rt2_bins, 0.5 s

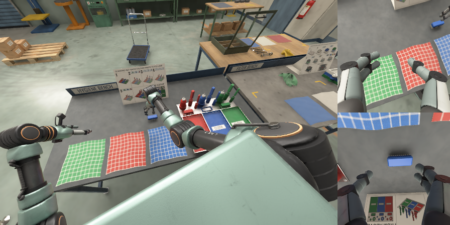R 623 -164 99, 13 -4 -99, 25 97 0, 94, tips 0 -56 145, 12 55 147, -12 55 147. L 575 255 249, 43 -30 -85, -58 -82 0, 61, tips 0 40 145, 12 -38 146, -12 -39 146. Base. Head -27 54. Camera 120 -32 791, 52 -27 -81, -45 -89 0

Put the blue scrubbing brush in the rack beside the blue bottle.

0 133 140 107 128 128 128 65 128 128 128 128 128 128 128 128 128 128 128 128 128 128 128 130 128 128 128 128 128 128 128 128 128 128 128 128 128 128
